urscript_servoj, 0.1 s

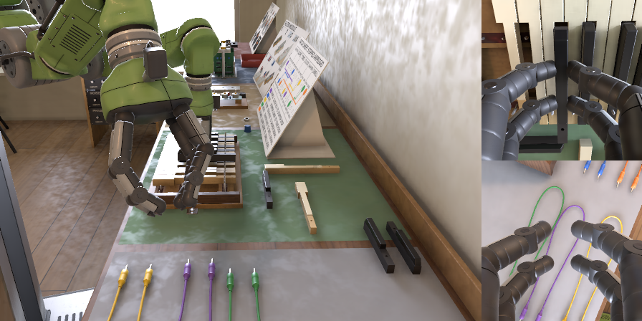R joints 61 -28 89 58 135 109 -108, 286 -651 260, 9 -52 -85, -99 -17 0, 17, tips 19 -16 147, 18 16 146, -18 16 146, -18 -16 147. L joints -44 13 26 70 124 143 60, 415 -126 88, -3 1 -100, 29 96 0, 4, tips 19 9 146, 18 -11 146, -18 -9 146, -18 11 145. Torso joints 762. Base. Camera 250 -1051 486, 25 87 -42, 96 -28 0
servoj([1.0564, -0.4812, 1.5614, 1.0200, 2.3508, 1.9057, -1.8873]) # right
rq_move(221) # right
set_thumb([0.019, -0.016, 0.147]) # right
set_index([0.018, 0.016, 0.146]) # right
set_middle([-0.018, 0.016, 0.146]) # right
set_ring([-0.018, -0.016, 0.147]) # right
servoj([-0.7608, 0.2286, 0.4495, 1.2189, 2.1715, 2.4984, 1.0557]) # left
rq_move(246) # left
set_thumb([0.019, 0.009, 0.146]) # left
set_index([0.018, -0.011, 0.146]) # left
set_middle([-0.018, -0.009, 0.146]) # left
set_ring([-0.018, 0.011, 0.145]) # left
set_torso([0.762])
set_base([0.000, 0.000, 0.0000])

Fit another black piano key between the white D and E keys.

set_thumb([0.019, -0.017, 0.147]) # right
set_index([0.018, 0.016, 0.147]) # right
set_ring([-0.018, -0.016, 0.146]) # right
servoj([-0.7638, 0.2352, 0.4373, 1.2170, 2.1825, 2.4837, 1.0694]) # left
rq_move(255) # left
set_thumb([0.019, -0.021, 0.127]) # left
set_index([0.018, 0.031, 0.116]) # left
set_middle([-0.018, 0.031, 0.116]) # left
set_ring([-0.018, -0.028, 0.119]) # left
set_base([0.000, 0.000, 0.0001])
